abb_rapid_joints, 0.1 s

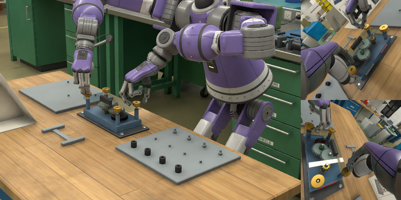R joints 140 41 -121 102 93 -33 15, 558 -85 101, 2 1 -100, 69 72 2, 0, tips 16 52 119, 24 57 124, 8 55 125, -10 43 56. L joints 127 51 -102 128 58 -61 62, 473 88 96, 0 0 -100, -91 42 0, 37, tips 15 -21 125, 24 -72 125, 6 -73 125, -10 -40 66. Torso joints 403. Base. Camera 1408 1311 662, -59 -73 -34, -78 63 1
T_ROB_R: MoveAbsJ [140.0,40.9,-121.4,102.2,92.8,-33.4,15.1], vmax, fine, tool0;
T_ROB_R: g_MoveTo 0.0;
T_ROB_R: Set_thumb [16.1,51.7,119.5];
T_ROB_R: Set_index [23.6,56.6,123.7];
T_ROB_R: Set_middle [7.8,55.1,124.7];
T_ROB_R: Set_ring [-10.2,43.0,55.6];
T_ROB_L: MoveAbsJ [126.7,50.8,-102.4,127.8,57.7,-61.2,62.2], vmax, fine, tool0;
T_ROB_L: g_MoveTo 36.7;
T_ROB_L: Set_thumb [14.8,-21.0,124.6];
T_ROB_L: Set_index [23.9,-72.5,125.5];
T_ROB_L: Set_middle [6.5,-72.8,124.8];
T_ROB_L: Set_ring [-9.9,-40.0,65.9];
Set_torso [403.1];
Set_base [0.0,0.0,0.0];

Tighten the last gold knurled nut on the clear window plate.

T_ROB_R: MoveAbsJ [138.9,41.2,-120.6,101.4,95.2,-33.9,10.5], vmax, fine, tool0;
T_ROB_R: Set_thumb [19.4,71.9,106.9];
T_ROB_R: Set_index [20.3,43.7,118.6];
T_ROB_R: Set_middle [5.0,40.2,116.3];
T_ROB_R: Set_ring [-10.2,42.4,56.2];
T_ROB_L: Set_thumb [15.0,-21.1,124.6];
T_ROB_L: Set_index [23.7,-73.2,125.3];
T_ROB_L: Set_middle [6.5,-73.3,124.9];
T_ROB_L: Set_ring [-9.9,-40.0,65.3];
Set_base [0.0,0.1,0.0];
